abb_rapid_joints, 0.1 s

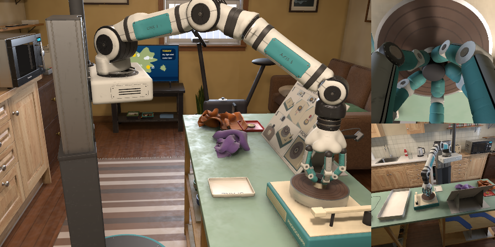R joints 44 67 55 -1 57 109, 560 -506 121, 0 0 -100, -88 -47 0, 25, tips 0 -20 145, 17 -13 146, 18 12 146, -6 20 144, -20 0 145. Torso joints 788. Base. Camera -48 -1200 573, 27 90 -33, 96 -28 1
MoveAbsJ [43.8,66.9,55.4,-1.0,57.1,108.7], vmax, fine, tool0;
g_MoveTo 25.4;
Set_thumb [0.0,-20.4,145.4];
Set_index [17.0,-13.4,145.6];
Set_middle [17.6,11.7,145.8];
Set_ring [-6.3,19.7,144.5];
Set_little [-19.9,-0.1,145.2];
Set_torso [788.4];
Set_base [0.0,0.0,0.0];

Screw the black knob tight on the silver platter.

MoveAbsJ [43.9,66.7,55.6,-0.9,57.0,109.5], vmax, fine, tool0;
g_MoveTo 34.9;
Set_thumb [0.0,-27.4,145.4];
Set_index [25.0,-12.4,145.6];
Set_middle [20.6,20.7,145.8];
Set_ring [-12.3,24.7,145.5];
Set_little [-25.9,-5.1,145.2];
Set_base [0.1,0.0,0.0];
